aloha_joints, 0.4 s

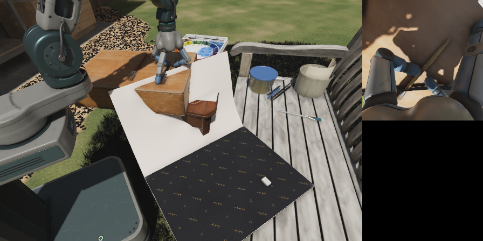R joints -14 1 25 109 0 47 64, 583 127 287, 0 -1 -100, 64 -77 0, 20, tips 0 -20 127, 128 0 134, 0 19 127, -124 0 137. Torso joints 405. Camera 290 -564 705, 30 66 -69, 88 -47 -6
[-0.250, 0.012, 0.430, 1.905, 0.007, 0.813, 1.109, 0.12, 0.000, -0.020, 0.127, 0.128, 0.000, 0.134, 0.000, 0.019, 0.127, -0.124, 0.000, 0.137, 0.405]

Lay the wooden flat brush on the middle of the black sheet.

[-0.250, 0.013, 0.437, 1.909, 0.004, 0.797, 1.109, 0.12, 0.000, -0.020, 0.127, 0.129, 0.000, 0.134, 0.000, 0.019, 0.127, -0.128, 0.000, 0.133, 0.405]
